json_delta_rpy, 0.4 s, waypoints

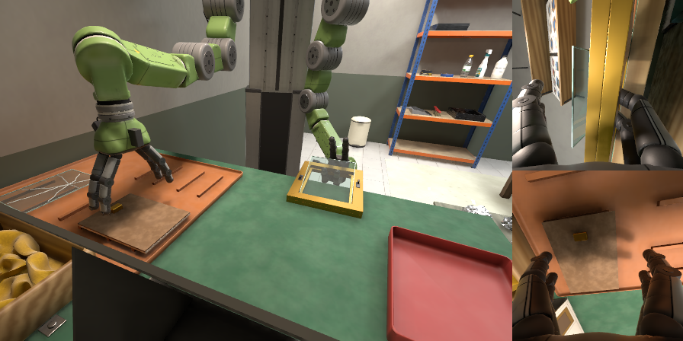R 617 -309 70, 4 4 -100, -89 46 -2, 126, tips 18 -75 147, 18 74 146, -18 75 147, -18 -74 146. L 405 153 33, 83 -44 35, 31 -16 -94, 73, tips 18 4 145, 18 -85 142, -18 -90 139, -18 2 144. Base. Camera 1046 -39 340, -89 -3 -45, -5 100 2

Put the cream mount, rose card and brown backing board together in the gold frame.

{"right": {"position": {"x": 13.0, "y": -37.1, "z": -3.4}, "rotation": {"roll": -2.1, "pitch": 1.9, "yaw": 6.6}, "thumb": {"thumb_x": 0.0, "thumb_y": 0.1, "thumb_z": 0.0}, "index": {"index_x": 0.0, "index_y": -0.1, "index_z": 0.1}, "middle": {"middle_x": 0.0, "middle_y": -0.1, "middle_z": 0.1}, "ring": {"ring_x": 0.0, "ring_y": -0.1, "ring_z": -0.1}}, "left": {"position": {"x": 0.1, "y": -0.4, "z": 0.2}, "rotation": {"roll": -0.1, "pitch": 0.0, "yaw": 0.0}, "thumb": {"thumb_x": 0.0, "thumb_y": -0.1, "thumb_z": -0.1}, "index": {"index_x": 0.0, "index_y": 0.3, "index_z": 0.2}, "middle": {"middle_x": 0.0, "middle_y": -0.6, "middle_z": 0.6}, "ring": {"ring_x": 0.0, "ring_y": -0.4, "ring_z": -0.2}}, "base": {"forward": 0.0, "left": -0.1, "turn_left": 0.0}}
